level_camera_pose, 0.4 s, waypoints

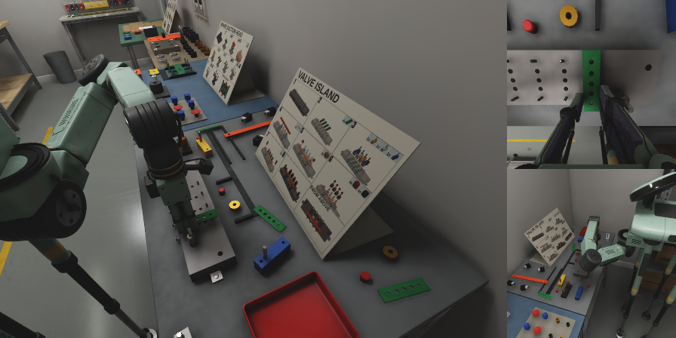R -182 449 373, 0 100 0, 40 0 -92, 25. Base. Camera 517, -4 64 77, 100 6 0
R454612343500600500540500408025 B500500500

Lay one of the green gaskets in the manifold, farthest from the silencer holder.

R455616344500600500540500408022
